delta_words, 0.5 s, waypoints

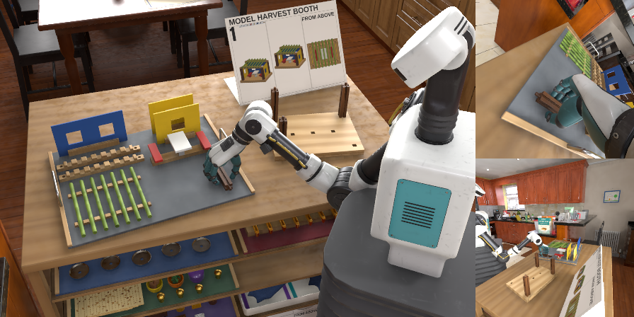R -58 1051 1179, -4 99 10, -93 0 -38, 35, tips 15 22 124, 21 72 125, 4 73 125, -12 73 122, -28 75 109. Base. Camera 1076, -1 64 77, 100 2 0

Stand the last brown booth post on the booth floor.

R away 1 close 10t500505500i500495500m500494500r500492500l500492500 B500500500
